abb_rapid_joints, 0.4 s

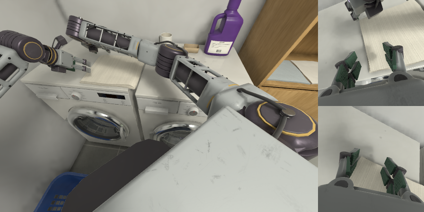R joints 81 17 -70 57 29 -82 68, 865 -211 72, 62 -40 -68, -54 -84 1, 69. L joints 78 22 -69 83 67 -62 13, 729 -58 83, 49 -49 -73, -71 -71 0, 70. Torso joints 192. Camera 88 -47 422, 50 -38 -78, -61 -79 0
T_ROB_R: MoveAbsJ [81.4,17.3,-70.3,57.0,29.3,-82.0,68.5], vmax, fine, tool0;
T_ROB_R: g_MoveTo 68.6;
T_ROB_L: MoveAbsJ [78.1,22.4,-68.7,83.2,67.0,-62.2,13.2], vmax, fine, tool0;
T_ROB_L: g_MoveTo 70.3;
Set_torso [192.1];

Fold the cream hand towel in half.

T_ROB_R: MoveAbsJ [83.5,10.1,-70.5,43.7,27.6,-79.3,68.6], vmax, fine, tool0;
T_ROB_L: MoveAbsJ [77.9,21.6,-68.9,82.1,66.6,-61.7,13.0], vmax, fine, tool0;
